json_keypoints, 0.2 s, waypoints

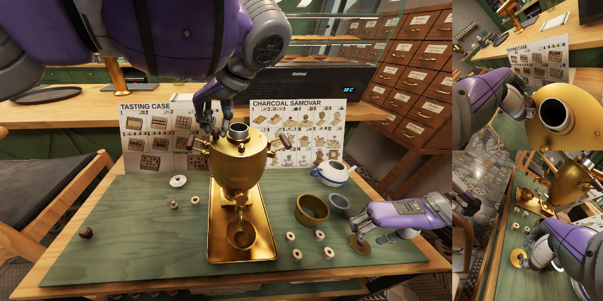R 316 -402 69, 0 0 -100, 46 89 0, 28, tips 15 26 124, 23 68 125, 6 68 126, -10 40 66. L 537 -34 289, 0 -1 -100, -72 -70 1, 29, tips 15 -25 124, 24 -69 125, 6 -69 126, -10 -41 62. Base. Head -8 37. Camera 195 -12 479, 79 -11 -60, -14 -99 0
{"right": {"points": [316.4, -402.1, 189.5, 305.1, -423.2, 69.5, 326.9, -381.0, 69.4], "thumb": [15.0, 25.5, 124.5], "index": [23.3, 68.0, 125.4], "middle": [5.8, 68.1, 125.5], "ring": [-9.8, 40.2, 66.1]}, "left": {"points": [537.6, -32.8, 408.6, 519.8, -51.1, 288.8, 555.2, -16.7, 288.5], "thumb": [14.8, -24.8, 124.1], "index": [23.9, -69.0, 125.4], "middle": [5.7, -69.3, 125.6], "ring": [-9.9, -40.9, 62.2]}, "base": [0.0, 0.0, 0.000], "head": [-0.139, 0.647]}

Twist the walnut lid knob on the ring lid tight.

{"right": {"points": [316.5, -402.3, 189.1, 305.2, -423.3, 69.2, 327.0, -381.1, 69.1], "thumb": [15.1, 25.6, 124.5], "index": [23.4, 68.1, 126.1], "middle": [5.8, 68.1, 125.6], "ring": [-9.8, 40.2, 66.2]}, "left": {"points": [536.3, -34.4, 408.4, 522.8, -55.2, 288.4, 550.2, -13.7, 288.5], "thumb": [14.2, -24.7, 124.2], "index": [23.2, -69.2, 125.4], "middle": [5.7, -69.4, 125.5], "ring": [-9.9, -40.3, 65.2]}}
